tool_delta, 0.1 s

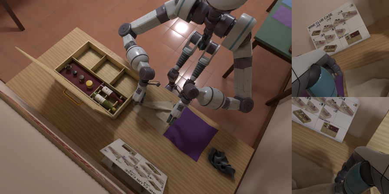R 63 1309 523, 12 99 -9, -64 0 -77, 0, tips 21 45 154, 30 63 155, 5 59 154. L 285 1288 411, -12 99 -10, 43 14 89, 57, tips 21 -20 153, 30 -97 154, 6 -97 154. Base. Camera 2197, 7 91 40, 100 -8 0

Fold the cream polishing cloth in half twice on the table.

R499499501500503501500t502516495i499489496m500497498 L510541503494494486498t500497499i500501500m500502500 B500500500
